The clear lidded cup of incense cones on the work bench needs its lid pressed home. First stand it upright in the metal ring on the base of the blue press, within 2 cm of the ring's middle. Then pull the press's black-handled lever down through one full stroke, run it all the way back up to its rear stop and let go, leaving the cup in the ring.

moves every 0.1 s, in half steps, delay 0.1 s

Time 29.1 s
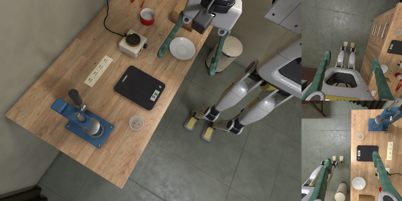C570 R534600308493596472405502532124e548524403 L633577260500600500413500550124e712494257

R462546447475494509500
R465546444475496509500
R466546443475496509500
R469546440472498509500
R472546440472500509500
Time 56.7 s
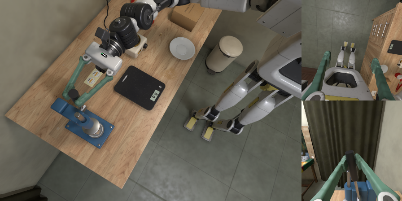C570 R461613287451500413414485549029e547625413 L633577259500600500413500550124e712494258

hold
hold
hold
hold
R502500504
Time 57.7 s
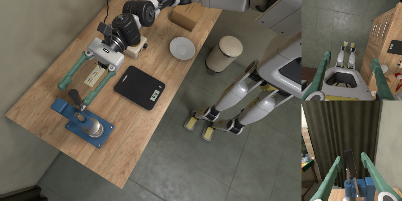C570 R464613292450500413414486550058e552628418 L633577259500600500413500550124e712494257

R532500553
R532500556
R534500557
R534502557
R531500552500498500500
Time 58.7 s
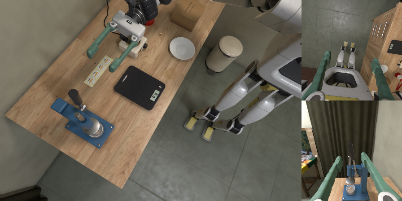C570 R479613317450500413414486549058e573632432 L633577260500600500413500550124e712494257

R500502500
R500502500
hold
hold
hold
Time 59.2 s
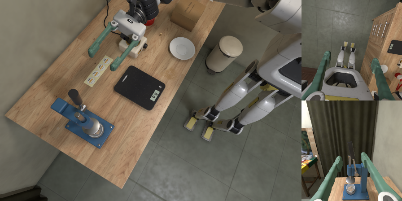C570 R479613317450500413414486549058e574632432 L633577260500600500413500550124e712494258

hold
hold
hold
hold
hold
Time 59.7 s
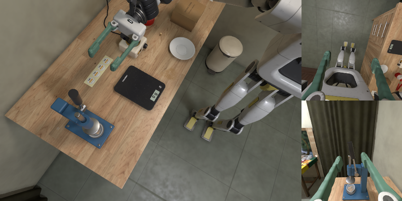C570 R479613317450500413414486549058e574632432 L633577260500600500413500550124e712494258

done
